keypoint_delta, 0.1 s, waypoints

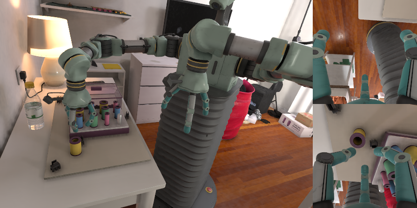R -237 425 598, 1 100 0, 1 0 100, 43, tips 0 -29 146, 26 14 147, -26 15 147. L 135 285 523, 0 100 0, -82 0 57, 142, tips 0 82 147, 71 -41 147, -71 -41 147. Base. Camera 553, 6 45 89, 99 -14 0

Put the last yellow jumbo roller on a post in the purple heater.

R496527475498500503498500494t500500500i500500500m500500500 L500499501500501499500501499 B500500500
